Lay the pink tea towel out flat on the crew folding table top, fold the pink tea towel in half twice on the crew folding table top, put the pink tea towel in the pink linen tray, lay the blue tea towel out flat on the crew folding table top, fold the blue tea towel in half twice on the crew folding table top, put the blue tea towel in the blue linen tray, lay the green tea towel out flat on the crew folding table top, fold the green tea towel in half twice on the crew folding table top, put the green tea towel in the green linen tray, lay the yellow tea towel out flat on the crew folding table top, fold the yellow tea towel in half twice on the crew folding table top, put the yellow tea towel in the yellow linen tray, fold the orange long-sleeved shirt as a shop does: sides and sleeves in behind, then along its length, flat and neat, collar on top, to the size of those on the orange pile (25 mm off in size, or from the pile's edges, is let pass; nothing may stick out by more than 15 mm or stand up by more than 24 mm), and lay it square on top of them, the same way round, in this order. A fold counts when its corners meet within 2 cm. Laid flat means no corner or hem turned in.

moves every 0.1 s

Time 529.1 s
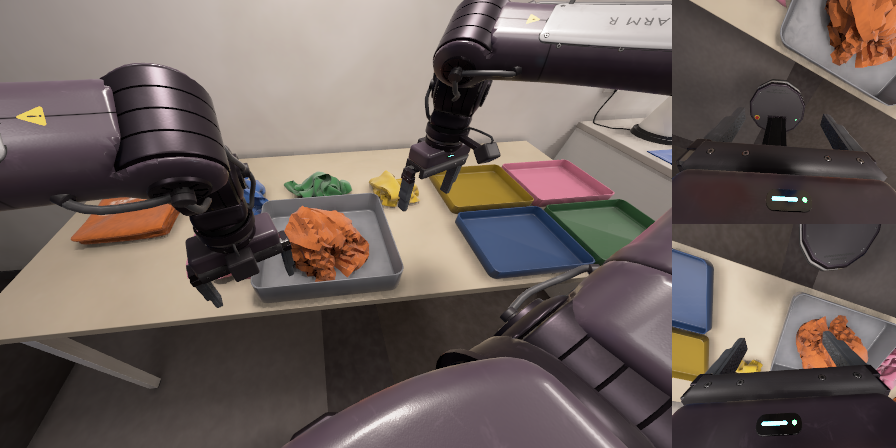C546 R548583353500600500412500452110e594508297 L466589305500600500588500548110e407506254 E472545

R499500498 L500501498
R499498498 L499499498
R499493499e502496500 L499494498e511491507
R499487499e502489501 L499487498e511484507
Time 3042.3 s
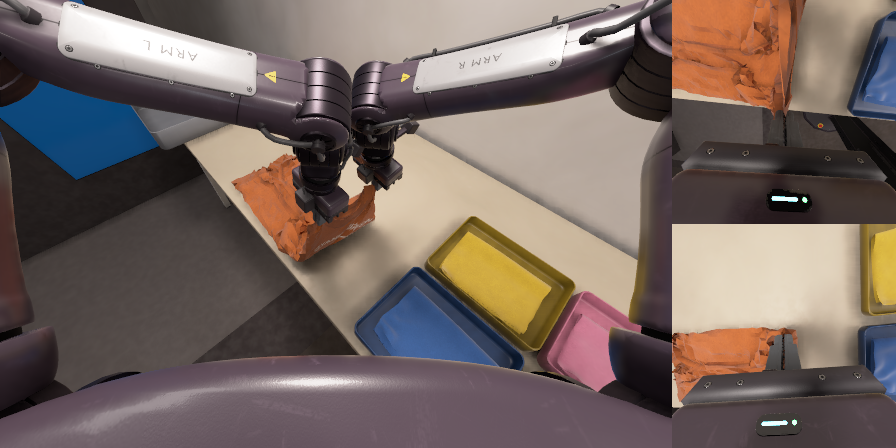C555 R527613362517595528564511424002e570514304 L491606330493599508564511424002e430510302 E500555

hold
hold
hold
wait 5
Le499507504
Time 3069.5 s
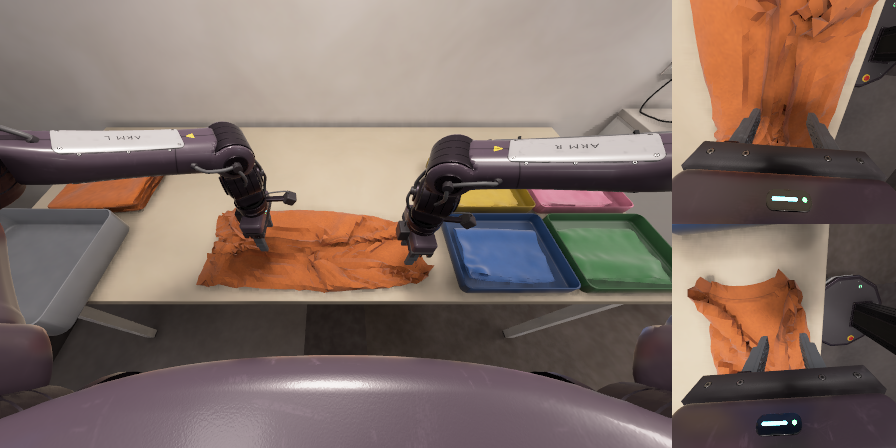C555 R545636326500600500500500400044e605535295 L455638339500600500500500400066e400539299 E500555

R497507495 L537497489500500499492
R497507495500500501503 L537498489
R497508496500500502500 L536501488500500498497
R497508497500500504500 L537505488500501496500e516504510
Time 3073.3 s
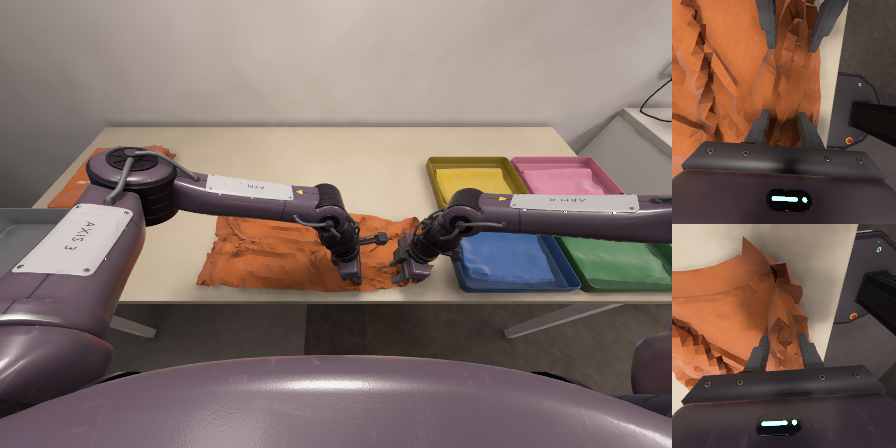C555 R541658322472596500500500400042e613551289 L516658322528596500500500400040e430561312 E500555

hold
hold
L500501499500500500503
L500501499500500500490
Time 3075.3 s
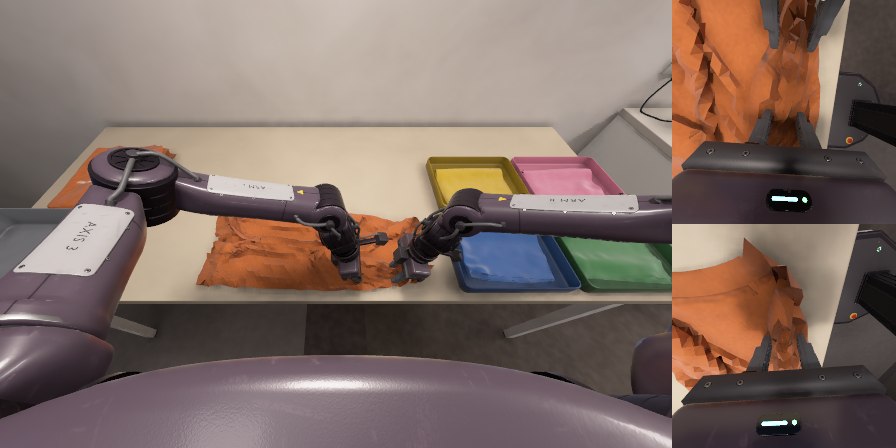C555 R541658322472596500500500400036e613551289 L516658322527596500500500400034e430561312 E500555

R499501498
R499501498500500499494 L500501498
hold
R499501500500500500500
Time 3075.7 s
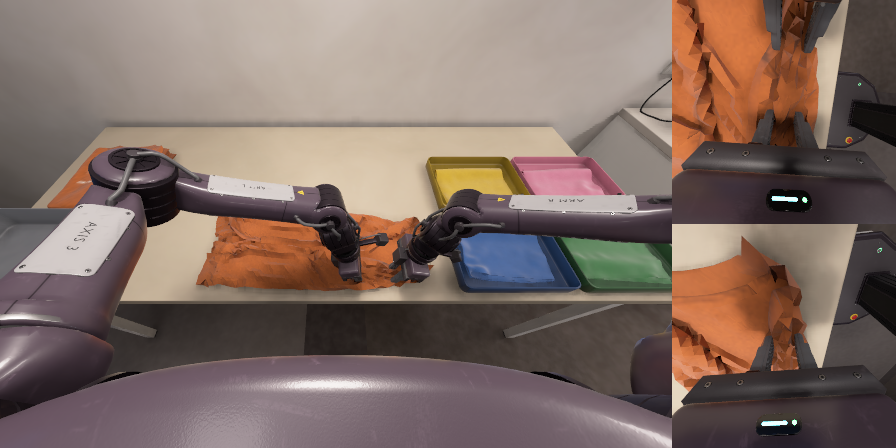C555 R540659321473596500500500400030e613551289 L516658322527596500500500400029e430561312 E500555

R500501499
hold
hold
R499500499500500500493 L499501499500500500494
hold
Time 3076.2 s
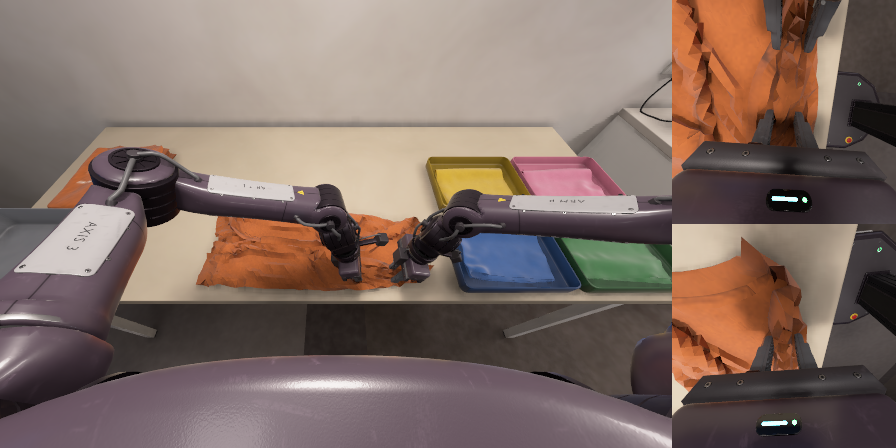C555 R540659321473596500500500400030e613551289 L516658322527596500500500400029e430561312 E500555

hold
R500501499500500500504
hold
hold
R499500499500500500495 L499501499500500500494
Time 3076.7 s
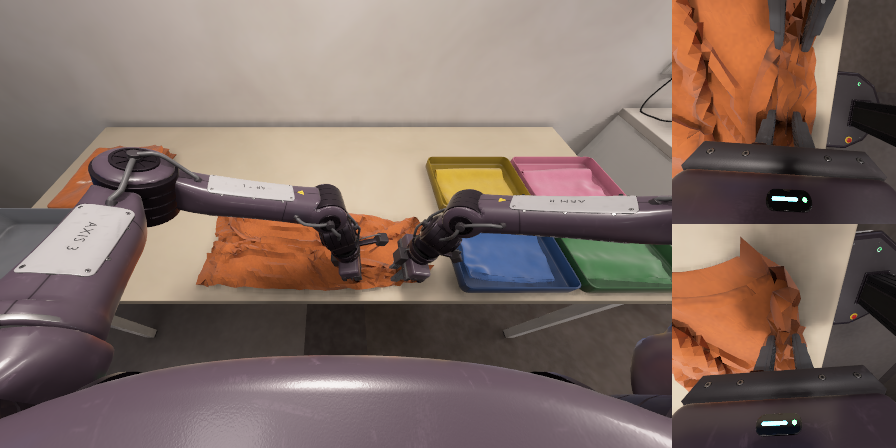C555 R541659321472596500500500400024e613551289 L516658322527596500500500400023e430561312 E500555

hold
R500500499 L500500499
R500501499500500500494
hold
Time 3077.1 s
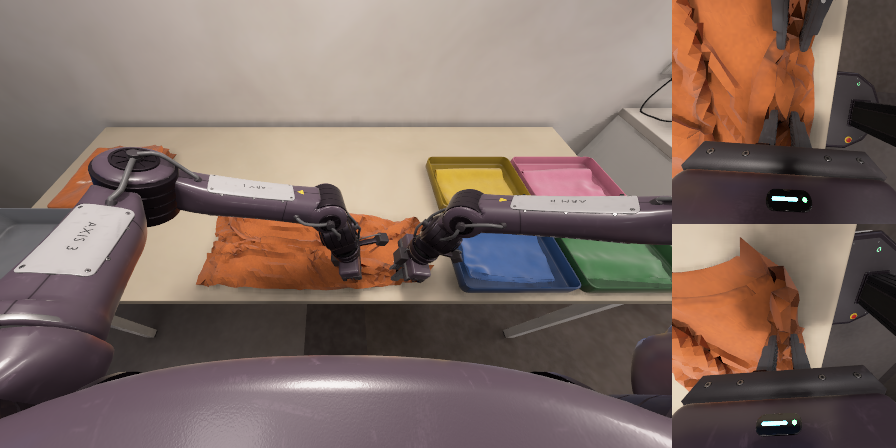C555 R541659321472596500500500400018e613551289 L516658322527596499500499400017e430561312 E500555

hold
R500500499500500500493 L499501499501500499494
hold
R499501499
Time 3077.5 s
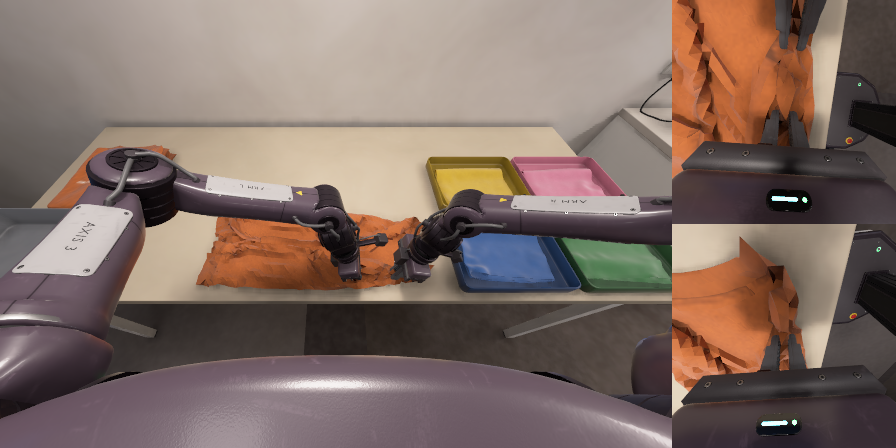C555 R541659321472596500500500400011e613551289 L516658322528596500500500400013e430561312 E500555

R499501499 L500501499
hold
R500500499501500499497 L500501499500499500496
R499501498
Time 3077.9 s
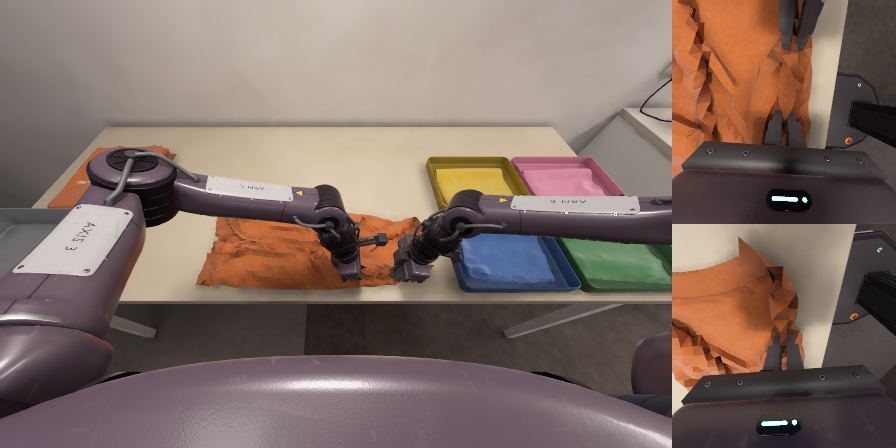C555 R541659321473596500500500400006e613551289 L516658322528596500500500400006e430561312 E500555

R499501498500500500500 L500501498500500500500
hold
hold
R500501499500500500495
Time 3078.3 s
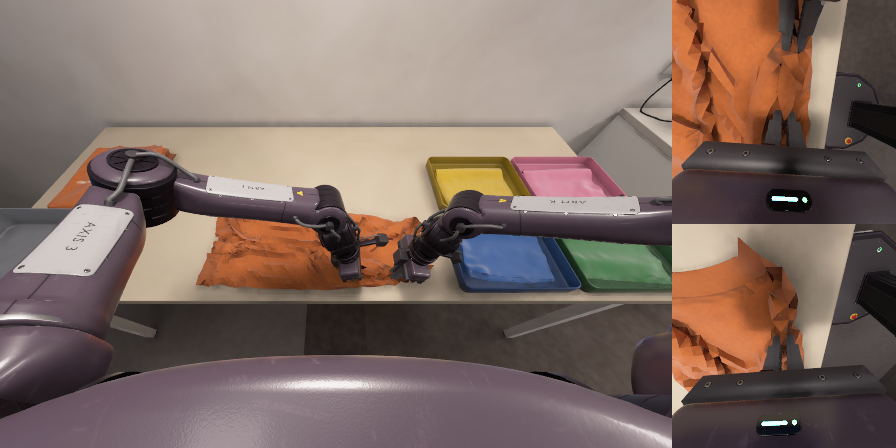C555 R541659321473596500500500400004e613551289 L516658321528596500500500400006e430561312 E500555

hold
R499501498
hold
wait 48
L499501498
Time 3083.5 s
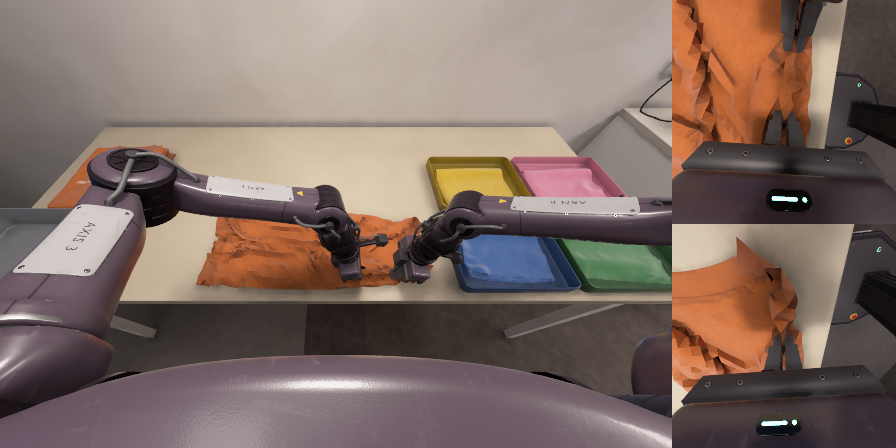C555 R541659321473596500500500400004e613551289 L516658321528596500500500400006e430561312 E500555

hold
hold
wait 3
R500499499 L500500500
R500497500 L500497500
